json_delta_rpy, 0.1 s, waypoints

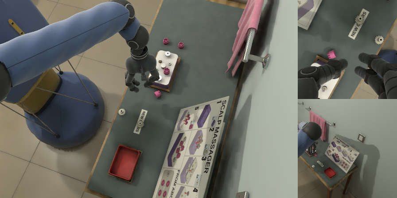R 656 127 135, 9 -14 -99, -82 -57 0, 17, tips 0 -10 176, 15 32 182, -15 26 179. Camera 942 -239 1114, -23 30 -93, 87 48 -5

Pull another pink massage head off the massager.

{"arm": {"position": {"x": -0.7, "y": 0.6, "z": -4.4}, "rotation": {"roll": -0.2, "pitch": -0.1, "yaw": 0.8}, "grip": 0.42, "thumb": {"thumb_x": 0.0, "thumb_y": -36.4, "thumb_z": 0.9}, "index": {"index_x": 0.0, "index_y": 13.0, "index_z": -3.4}, "middle": {"middle_x": 0.0, "middle_y": 18.6, "middle_z": -0.2}}}
